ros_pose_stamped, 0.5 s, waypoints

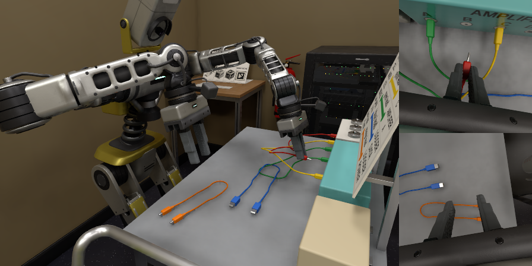R 413 -263 1027, 29 0 -96, 0 -100 0, 36. L 571 65 922, 34 -4 -94, -12 -99 0, 11. Base. Camera 701 -727 1292, -49 79 -37, 86 51 -3
right_pose: {position: {x: 0.4135, y: -0.2625, z: 1.0275}, orientation: {x: -0.989, y: -0.001, z: -0.149, w: 0.002}}
right_gripper: {position: 0.0363}
left_pose: {position: {x: 0.5714, y: 0.0653, z: 0.9218}, orientation: {x: 0.983, y: -0.061, z: 0.175, w: 0.011}}
left_gripper: {position: 0.0109}
base: {forward: 0.0000, left: 0.0000, turn_left: 0.000}

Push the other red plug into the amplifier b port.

right_pose: {position: {x: 0.4136, y: -0.2624, z: 1.0276}, orientation: {x: -0.989, y: 0.000, z: -0.149, w: 0.002}}
left_pose: {position: {x: 0.6075, y: 0.0695, z: 0.9013}, orientation: {x: 0.984, y: 0.003, z: 0.178, w: 0.000}}
left_gripper: {position: 0.0000}
base: {forward: 0.0000, left: 0.0000, turn_left: 0.001}
